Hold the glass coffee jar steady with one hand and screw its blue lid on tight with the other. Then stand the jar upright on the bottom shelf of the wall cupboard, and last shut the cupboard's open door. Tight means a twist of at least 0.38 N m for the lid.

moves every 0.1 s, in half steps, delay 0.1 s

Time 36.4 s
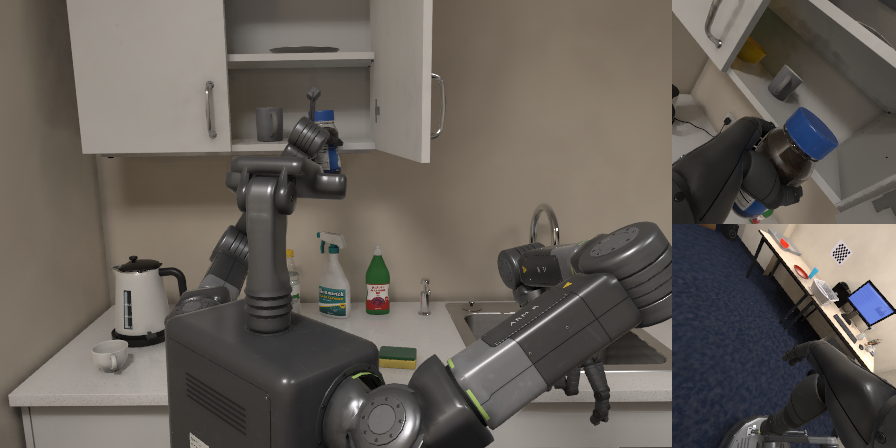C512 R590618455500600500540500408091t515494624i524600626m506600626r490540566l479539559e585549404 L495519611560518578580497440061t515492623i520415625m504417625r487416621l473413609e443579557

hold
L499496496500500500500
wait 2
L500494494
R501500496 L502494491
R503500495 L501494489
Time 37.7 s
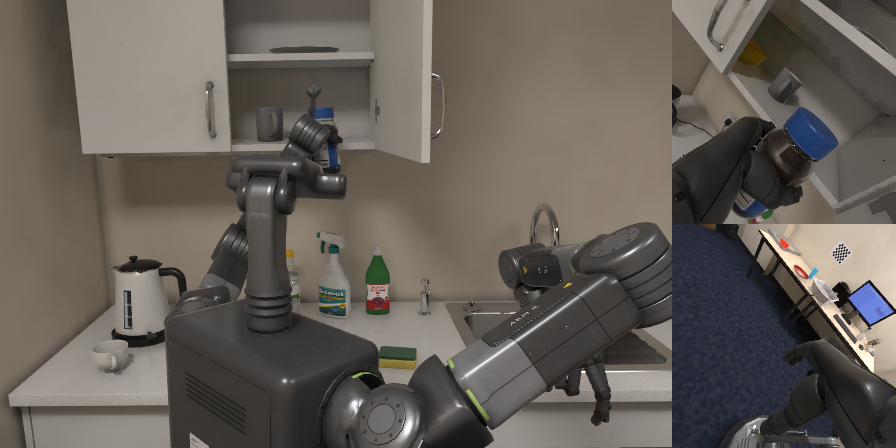C512 R591618455500600500540500408091t515494624i524600626m506600626r490540566l479539559e585549404 L495518610559518579580496441061t515492623i520415625m504417625r487416621l473413609e444578557

R499468496502498499500e523514493 L494464493e545498497
R501454496e515490495 L500450494e558486493
R501446496e502464499 L503442495e561474488
R499444496e496454501 L501442496l500502500e560470484
R498448499e497454503 L499446496e550468485
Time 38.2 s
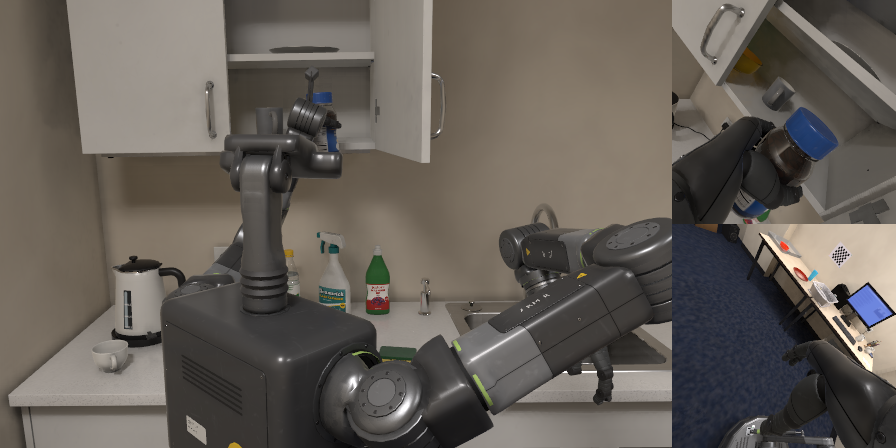C512 R591608455500600501540501408091t515494624i524600626m506600626r490540566l479539559e588547402 L494508610559518579580496440061t515492623i520415625m504417625r487416621l472413609e455575555

R499454498e497456503 L501452498e542468487
R499458498e499458502 L501456498r501509499l500503501e542470485
R499460498e499460502 L501458496e545472484
R499470496e501464504 L501466496e547480482
R501484496e501478504 Le547494482
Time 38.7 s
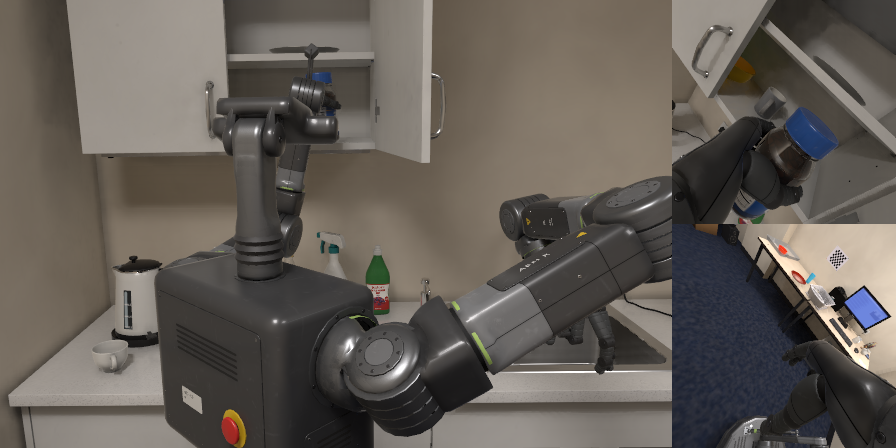C512 R590597456500600501540501409091t515494624i524600626m506600626r490540566l479539559e587535402 L495497610559518579580496440061t515492623i520415625m504417625r487417621l472414609e467567552

hold
hold
hold
hold
hold
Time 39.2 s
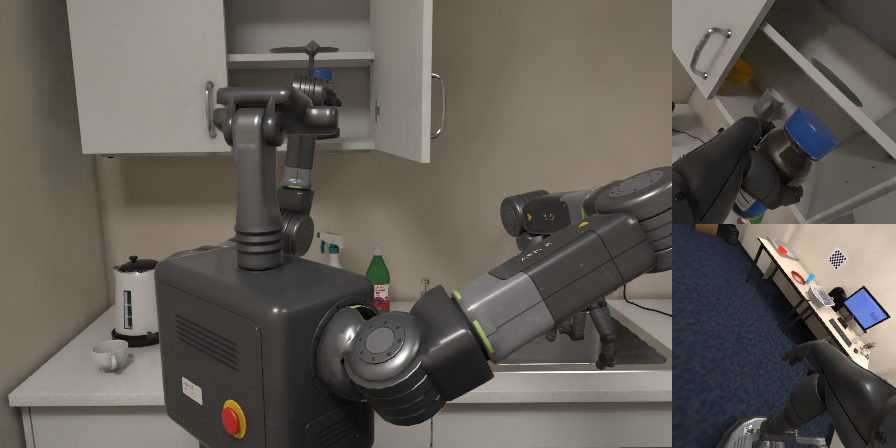C512 R591596455500600501540501409091t515494624i524600626m506600626r490540566l479539559e587532402 L495496610559518579580496440061t515492624i520415625m504417625r487417621l472414609e472566549

R499498496 L503494522
L507494552501498502500
L507496579499496502500
L505496593
L498494599
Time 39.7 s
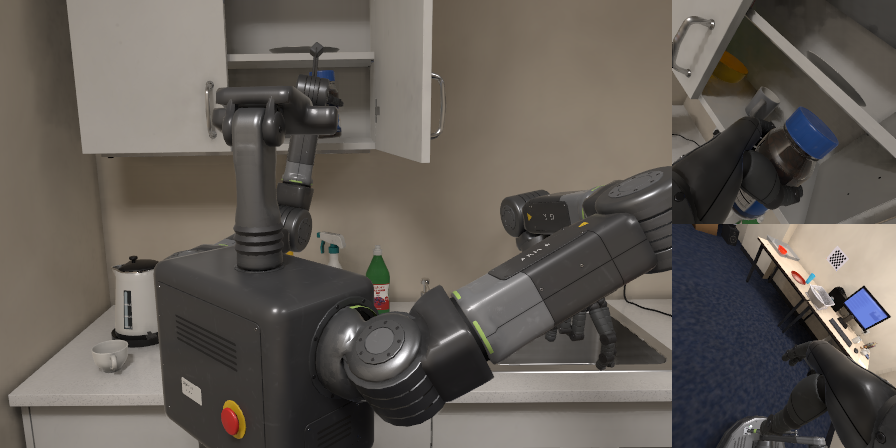C512 R591596455500600501540501409091t515494624i524600626m506600626r490540566l479539559e587532402 L496496623558519580581497442061t515492623i520415625m504417625r487417621l472414609e472564549

L494492598
L494492590
L498496578t502455490i501527497l501501500
L500502556
L500506535
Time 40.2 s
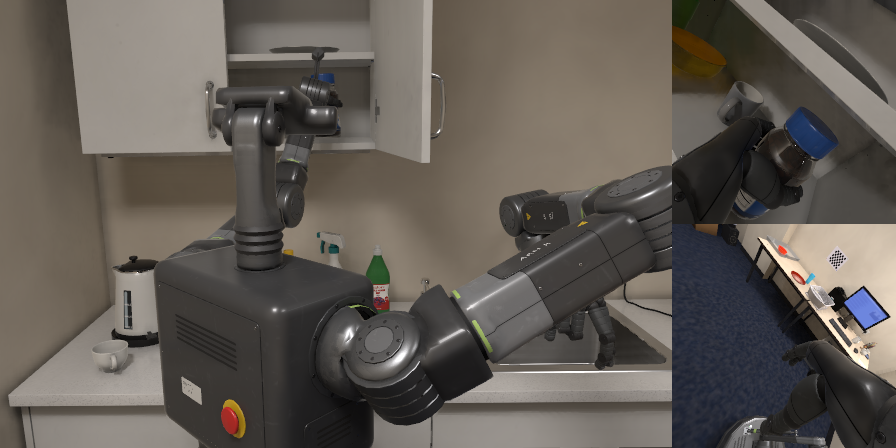C512 R590596456501600501540501409091t515494624i524600626m506600626r490540566l479539559e587532402 L496497648558519579581497442061t515492623i521415625m504417625r488417621l472413609e468551548

L498502515
L498496501
hold
hold
hold
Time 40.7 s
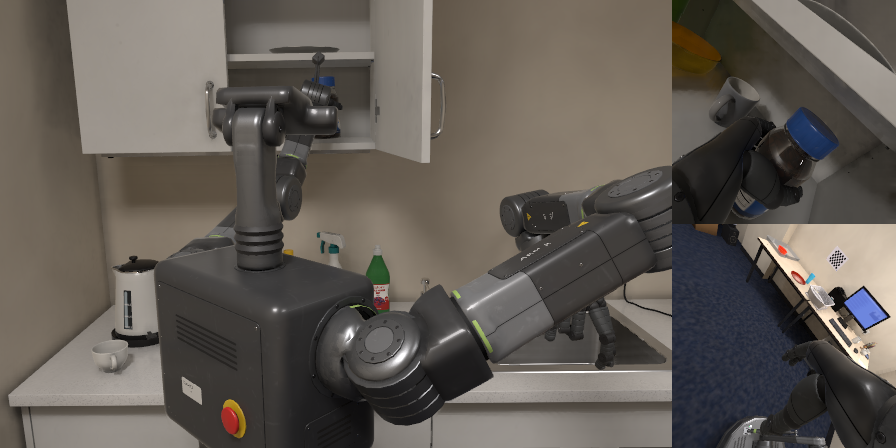C512 R590596455500600501540501409091t515494624i524600626m506600626r490540566l479539559e587532402 L496498652558518580581497442061t515492623i521415625m504417625r488417621l473413609e467547548

hold
L500496494
L500498494
L500502494
L500504494
L500506494501500502500
